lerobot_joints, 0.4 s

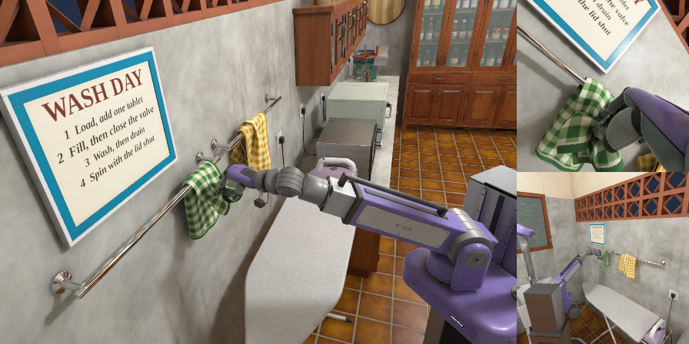R joints 26 115 49 -42 -44 39, 625 -377 1343, 41 -55 -73, 43 -59 69, 0, tips 19 40 120, 26 54 121, 5 52 121, -8 29 64, -17 31 56. Torso joints 694. Camera 845 493 1879, -32 -82 -48, -91 41 -9
{"j1.pos": 25.8, "j2.pos": 114.5, "j3.pos": 49.2, "j4.pos": -42.2, "j5.pos": -43.8, "j6.pos": 38.5, "grip.pos": 0, "thumb_x.pos": 19.4, "thumb_y.pos": 39.6, "thumb_z.pos": 120.0, "index_x.pos": 26.4, "index_y.pos": 54.1, "index_z.pos": 121.0, "middle_x.pos": 5.2, "middle_y.pos": 52.3, "middle_z.pos": 121.3, "ring_x.pos": -7.6, "ring_y.pos": 29.0, "ring_z.pos": 63.9, "little_x.pos": -17.1, "little_y.pos": 31.2, "little_z.pos": 56.2, "t1.pos": 693.6}

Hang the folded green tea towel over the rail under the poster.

{"j1.pos": 27.3, "j2.pos": 111.4, "j3.pos": 49.9, "j4.pos": -42.3, "j5.pos": -38.1, "j6.pos": 39.7, "grip.pos": 0, "thumb_x.pos": 22.4, "thumb_y.pos": 78.3, "thumb_z.pos": 93.1, "index_x.pos": 15.6, "index_y.pos": 27.8, "index_z.pos": 107.2, "middle_x.pos": 4.6, "middle_y.pos": 33.3, "middle_z.pos": 108.6, "ring_x.pos": -7.8, "ring_y.pos": 28.8, "ring_z.pos": 62.9, "little_x.pos": -16.7, "little_y.pos": 31.2, "little_z.pos": 56.6, "t1.pos": 693.6}
